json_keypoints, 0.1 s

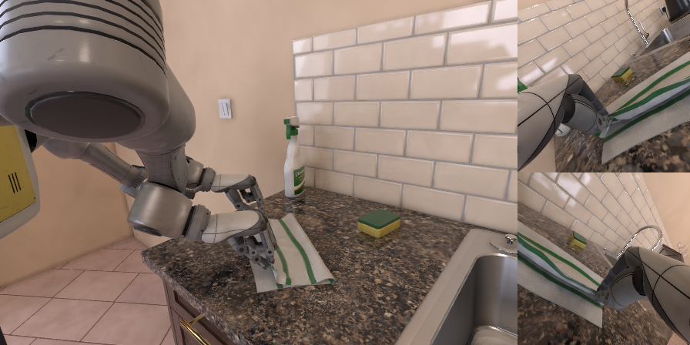R 583 61 957, 43 7 -90, 89 14 44, 0, tips 17 42 134, 18 54 135, 7 49 68, -11 46 60. L 560 287 957, 44 7 -89, -88 -14 -45, 0, tips 18 -47 133, 18 -59 136, 7 -49 68, -11 -47 60. Camera 596 -445 1284, -3 96 -28, 100 1 -7
{"right": {"points": [531.8, 52.2, 1064.9, 574.6, 59.5, 952.6, 592.4, 62.3, 961.4], "thumb": [17.1, 42.0, 134.3], "index": [18.2, 54.2, 135.0], "middle": [6.9, 48.9, 67.7], "ring": [-10.9, 46.3, 60.4]}, "left": {"points": [507.0, 279.1, 1064.2, 551.3, 285.8, 952.5, 569.0, 288.6, 961.4], "thumb": [18.0, -46.6, 133.5], "index": [18.0, -58.6, 135.8], "middle": [6.9, -48.8, 67.6], "ring": [-10.9, -47.0, 60.1]}}

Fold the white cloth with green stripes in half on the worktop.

{"right": {"points": [531.7, 51.9, 1064.7, 574.4, 59.1, 952.3, 592.2, 61.9, 961.0], "thumb": [20.3, 71.1, 121.9], "index": [23.2, 28.1, 121.0], "middle": [6.9, 48.7, 67.9], "ring": [-10.9, 46.3, 60.6]}, "left": {"points": [507.1, 279.0, 1064.2, 551.5, 285.7, 952.4, 569.2, 288.4, 961.4], "thumb": [20.7, -71.2, 121.3], "index": [22.8, -31.1, 122.0], "middle": [6.9, -48.6, 67.8], "ring": [-10.9, -46.3, 60.2]}}
